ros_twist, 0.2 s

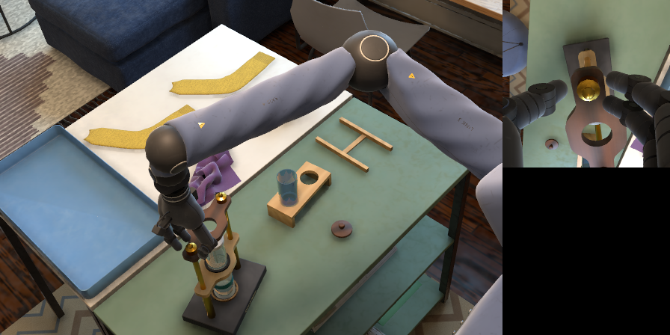R 678 326 335, 0 1 -100, 95 32 0, 41, tips 0 -33 177, 15 31 178, -15 30 178. Camera -234 614 1576, 60 -31 -73, -56 -82 -11

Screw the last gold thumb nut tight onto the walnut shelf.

twist: {linear: {x: -0.002, y: 0.001, z: 0.003}, angular: {x: 0.00, y: 0.00, z: 0.00}}
gripper: {position: 0.042}
thumb: {thumb_x: 0.000, thumb_y: 0.000, thumb_z: 0.000}
index: {index_x: 0.000, index_y: 0.000, index_z: 0.000}
middle: {middle_x: 0.000, middle_y: 0.000, middle_z: 0.000}
